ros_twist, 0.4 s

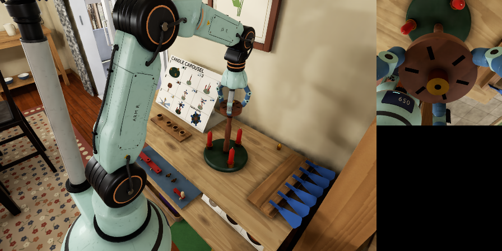R 470 13 274, 1 0 -100, 0 -100 0, 77, tips 0 -48 146, 39 23 146, -40 23 146. Base. Camera -120 -402 735, 52 59 -62, 74 -68 -2

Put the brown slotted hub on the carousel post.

twist: {linear: {x: 0.000, y: 0.000, z: -0.024}, angular: {x: 0.00, y: 0.00, z: 0.00}}
gripper: {position: 0.062}
thumb: {thumb_x: 0.000, thumb_y: 0.000, thumb_z: 0.000}
index: {index_x: 0.000, index_y: 0.000, index_z: 0.000}
middle: {middle_x: 0.000, middle_y: 0.000, middle_z: 0.000}
cmd_vel: {linear: {x: 0.000, y: 0.000}, angular: {z: 0.000}}
